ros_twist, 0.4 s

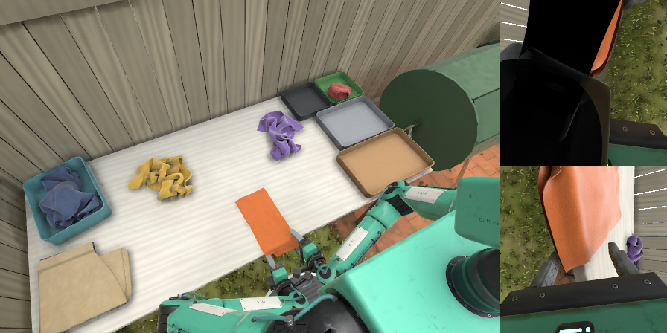R 348 1 1, 88 7 -47, 47 0 88, 77. L 320 128 11, 88 -7 -47, -47 0 -88, 1. Base. Camera 144 320 1067, 47 -25 -85, -44 -90 2

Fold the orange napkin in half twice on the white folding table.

right_twist: {linear: {x: -0.001, y: 0.001, z: 0.004}, angular: {x: -0.01, y: -0.01, z: 0.00}}
right_gripper: {position: 0.072}
left_twist: {linear: {x: 0.000, y: 0.000, z: 0.000}, angular: {x: 0.00, y: 0.00, z: 0.00}}
left_gripper: {position: 0.000}
cmd_vel: {linear: {x: 0.000, y: 0.000}, angular: {z: 0.000}}
